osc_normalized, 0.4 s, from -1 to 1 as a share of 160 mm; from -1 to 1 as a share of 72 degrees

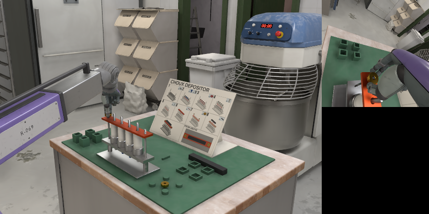R 718 370 1100, 0 -1 -100, 59 81 -1, 23, tips 15 29 122, 24 66 123, 6 67 123, -8 28 65, -17 31 57. Base. Camera -36 -784 1550, 65 70 -30, 74 -68 0

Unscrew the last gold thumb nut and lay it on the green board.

[0.003, 0.001, 0.005, 0.003, -0.003, 0.362, 0.51, -0.001, -0.047, 0.013, 0.006, 0.032, 0.008, -0.001, 0.022, 0.007, 0.002, -0.002, 0.007, -0.002, -0.004, 0.006, 0.000, 0.000, 0.000]
